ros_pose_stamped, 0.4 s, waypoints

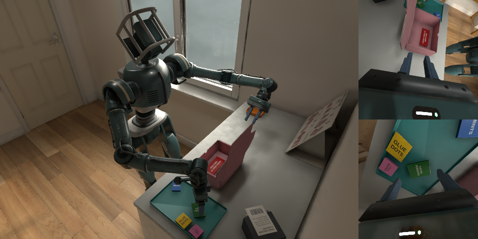R 569 -261 72, 0 -1 -100, -76 65 -1, 93. L 547 219 214, -7 -70 -71, -99 -2 12, 30. Base. Camera 905 -724 920, -55 60 -59, 76 65 -4
right_pose: {position: {x: 0.5693, y: -0.2614, z: 0.0723}, orientation: {x: 0.416, y: -0.909, z: 0.005, w: 0.005}}
right_gripper: {position: 0.0927}
left_pose: {position: {x: 0.5473, y: 0.2192, z: 0.2142}, orientation: {x: 0.675, y: -0.631, z: 0.233, w: 0.304}}
left_gripper: {position: 0.0302}
base: {forward: 0.0000, left: 0.0000, turn_left: 0.000}

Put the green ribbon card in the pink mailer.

right_pose: {position: {x: 0.5648, y: -0.2581, z: 0.0178}, orientation: {x: 0.408, y: -0.913, z: 0.005, w: 0.005}}
left_pose: {position: {x: 0.5473, y: 0.2193, z: 0.2142}, orientation: {x: 0.675, y: -0.631, z: 0.233, w: 0.304}}
base: {forward: -0.0001, left: 0.0002, turn_left: 0.000}
